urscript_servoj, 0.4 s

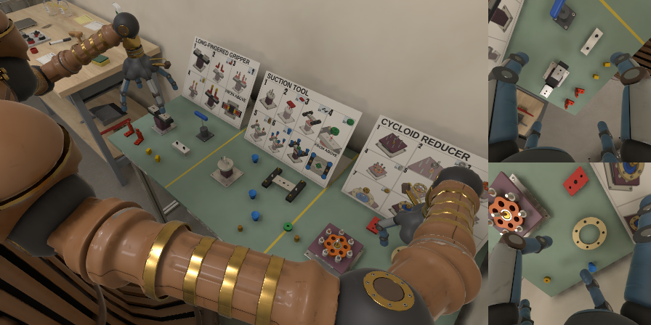R joints 62 93 -111 78 97 -70 89, 715 -555 128, -1 0 -100, 27 -96 0, 83, tips 0 -58 179, 146 0 158, 0 45 177, -146 0 157. L joints -89 -61 98 133 73 -115 126, 449 446 214, 0 0 -100, 0 -100 0, 195, tips 0 110 179, 110 0 179, 0 -110 179, -110 0 179. Torso joints 427. Base. Camera 184 -621 900, 37 57 -73, 81 -59 -6
servoj([1.0755, 1.6170, -1.9404, 1.3698, 1.6959, -1.2258, 1.5582]) # right
rq_move(146) # right
set_thumb([0.000, -0.058, 0.179]) # right
set_index([0.146, 0.000, 0.158]) # right
set_middle([0.000, 0.045, 0.177]) # right
set_ring([-0.146, 0.000, 0.157]) # right
servoj([-1.5556, -1.0668, 1.7188, 2.3191, 1.2691, -2.0072, 2.1979]) # left
rq_move(0) # left
set_thumb([0.000, 0.110, 0.179]) # left
set_index([0.110, 0.000, 0.179]) # left
set_middle([0.000, -0.110, 0.179]) # left
set_ring([-0.110, 0.000, 0.179]) # left
set_torso([0.427])
set_base([0.000, 0.000, 0.0000])

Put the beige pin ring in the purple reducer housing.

servoj([1.0347, 1.6054, -1.9604, 1.2427, 1.7367, -1.2154, 2.0418]) # right
rq_move(192) # right
set_thumb([0.000, -0.039, 0.170]) # right
set_index([0.146, 0.000, 0.157]) # right
set_middle([0.000, 0.029, 0.163]) # right
servoj([-1.5570, -1.0686, 1.7227, 2.3197, 1.2732, -2.0090, 2.1998]) # left
set_torso([0.426])
set_base([0.000, 0.000, 0.0003])
